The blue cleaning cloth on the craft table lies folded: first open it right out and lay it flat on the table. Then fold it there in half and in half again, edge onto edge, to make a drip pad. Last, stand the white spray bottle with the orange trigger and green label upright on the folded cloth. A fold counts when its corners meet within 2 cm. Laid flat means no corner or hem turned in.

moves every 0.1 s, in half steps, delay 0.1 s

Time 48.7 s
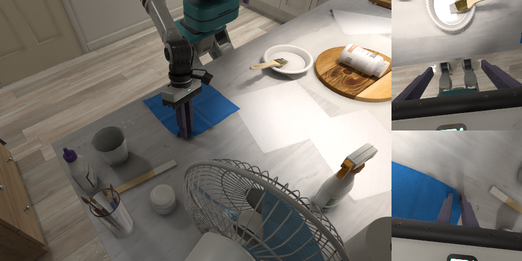C550 R483661382502596472442479421020e455582470 L553611513500600500422500437128e600570565

R493500485500500500505
R494498484
R495496487
R495502494503500499500e518512495
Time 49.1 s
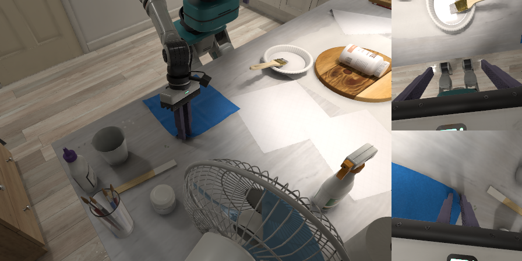C550 R482661380502596473442479421020e457584469 L553611513500600500422500437128e600570565

R494510498504500501500e537502499
R495500489500500500504e552492502
R493470485497500501500e538486504
R493436495497502501500e507472507
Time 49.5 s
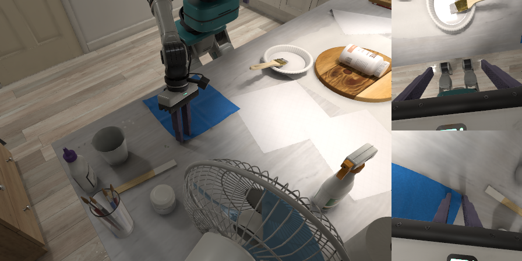C550 R480661378503597474442480421029e465585469 L553611513500600500422500437128e600570565

R485436533506508499500e470444518
R472462576514516500495e439426529
R468482599520518499500e420432535
R467488604520518499492e421448538
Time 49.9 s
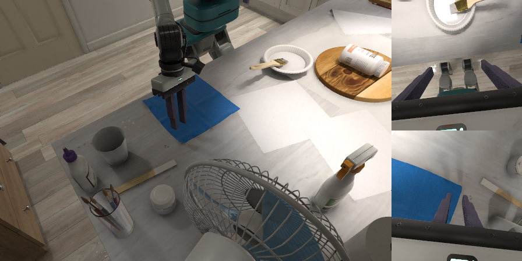C550 R477650385501598478437484424029e459574473 L553611513500600500422500437128e600570565

R467488604522520500500e431460537
R466488605522520500494e441464537
R470490593520518499500
R476492571517514500500
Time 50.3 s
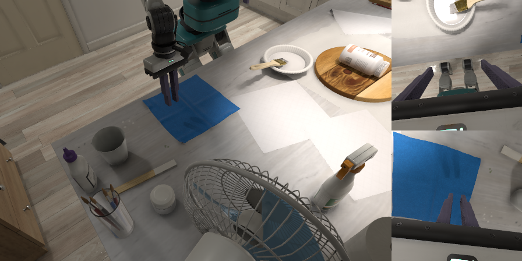C550 R470647408500600492426495432020e443563482 L553611513500600500422500437128e600570565

R485496543512508501500
hold
hold
hold
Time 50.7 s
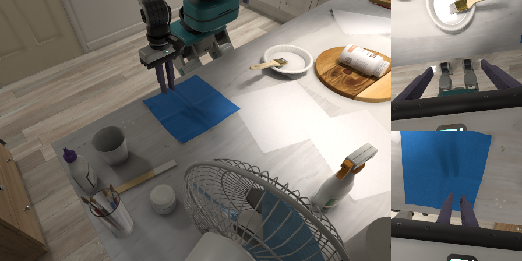C550 R466646419500600499422500437020e438560486 L553611513500600500422500437128e600570565

R518510527500500500503
R536520554500500500504
R541522564e483488518
R540522562500502500506e475500512
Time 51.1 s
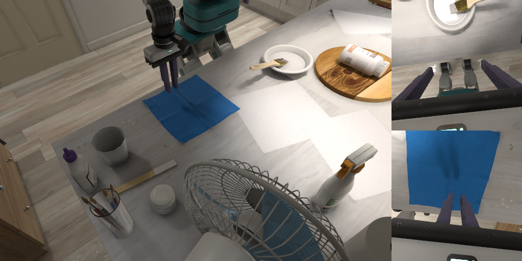C550 R470648424500600500422500437020e437558488 L553611513500600500422500437128e600570565

R540522562e486498510
R542522563e493496507
R542522563e493500503
R540522562501500498504e493506500
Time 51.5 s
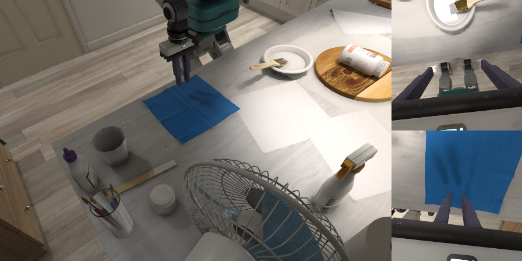C550 R478653437499600499421499438026e434557491 L553611513500600500422500437128e600570565

R540524562e500502500
R539524560e503504495
R528524544e501512488
R517526524e502514487
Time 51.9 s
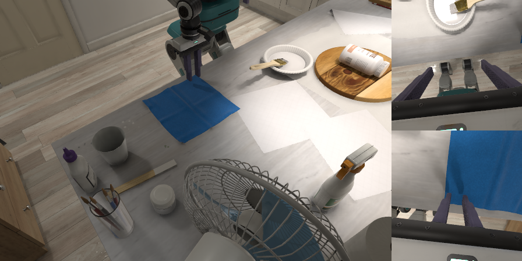C550 R489658452500600499422499438030e434557491 L553611513500600500422500437128e600570565

R508522510
R502516504
R500508500
hold
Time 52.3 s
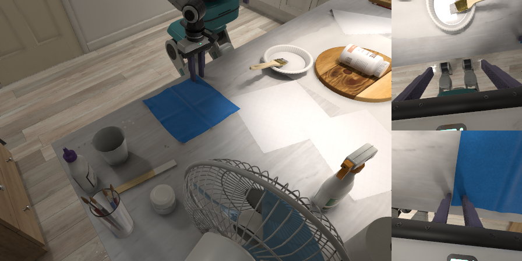C550 R491663455500600499421500438030e434559489 L553611513500600500422500437128e600570565

R500504500502500501492
hold
hold
hold
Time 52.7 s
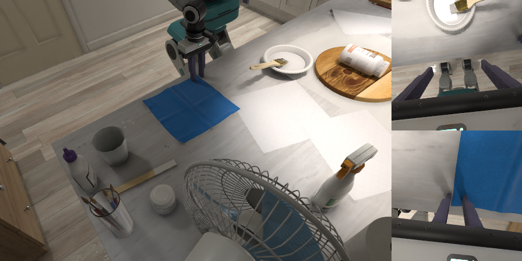C550 R491663455499600500421499438030e435559488 L553611513500600500422500437128e600570565

hold
R500504500501500498497
hold
hold
